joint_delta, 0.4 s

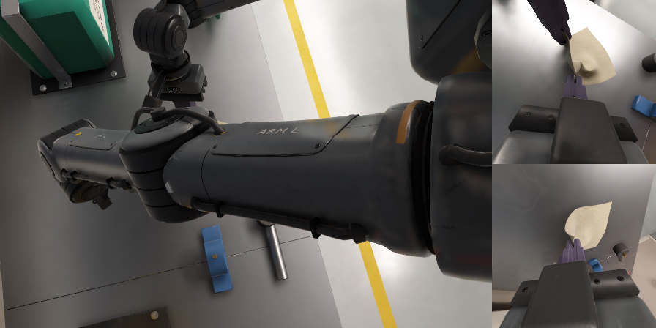R joints 0 -9 -3 76 -62 -79 160, 342 -23 79, -15 31 -94, -98 5 18, 2. L joints 52 -6 -136 18 -45 62 -8, 380 52 51, -55 -42 -72, -61 80 0, 2. Torso joints 735. Base. Camera 228 302 875, -1 -28 -96, -100 -4 2

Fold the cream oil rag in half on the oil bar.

R498497502504500498502502 L507517558525450444466503 B500500500
